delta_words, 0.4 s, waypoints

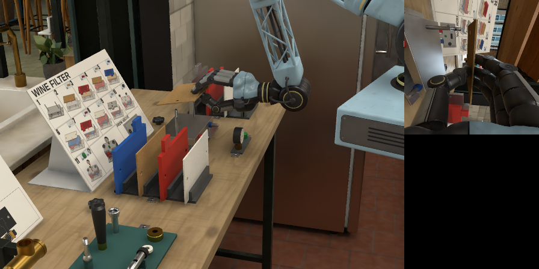R -14 522 1557, -95 5 30, -5 -100 1, 0, tips 0 -11 175, 30 9 177, 0 9 177, -30 9 177. Camera 684, -1 39 92, 100 2 0

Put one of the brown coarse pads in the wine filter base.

R left 4 down 11 near 5 tipaway 1 tipleft 3t500527485i500486494m500486494r500486494
